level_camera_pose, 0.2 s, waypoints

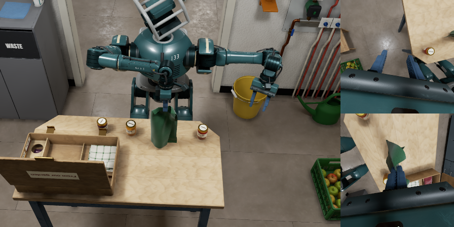R 18 1301 1166, 0 98 -17, -3 -17 -98, 2. L 436 1285 1175, -17 93 -34, -90 0 45, 50. Base. Camera 1586, 2 75 66, 100 -3 0
R505825541500598483497483402002 L609821544483593466410500545050 B500500500

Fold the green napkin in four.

R505828541499599483498483402000
